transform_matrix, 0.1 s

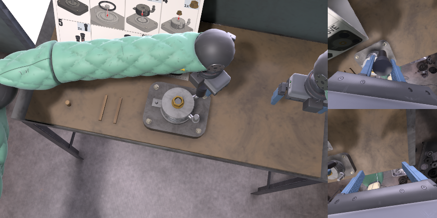R 575 -537 224, 0 0 -100, -22 -98 0, 106. L 651 -312 166, 0 0 -100, -78 -63 0, 42. Camera 319 -196 1047, 29 -1 -96, -2 -100 1
right matrix: 0.976 -0.217 -0.002 0.575 -0.217 -0.976 -0.004 -0.537 -0.002 0.004 -1.000 0.224; gripper: 0.106
left matrix: 0.628 -0.778 0.000 0.651 -0.778 -0.628 -0.002 -0.312 0.002 0.001 -1.000 0.166; gripper: 0.042

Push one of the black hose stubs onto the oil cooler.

right matrix: 0.976 -0.217 -0.002 0.575 -0.217 -0.976 -0.003 -0.536 -0.002 0.004 -1.000 0.224
left matrix: 0.628 -0.778 -0.002 0.650 -0.778 -0.628 -0.002 -0.312 0.001 0.003 -1.000 0.166; gripper: 0.058
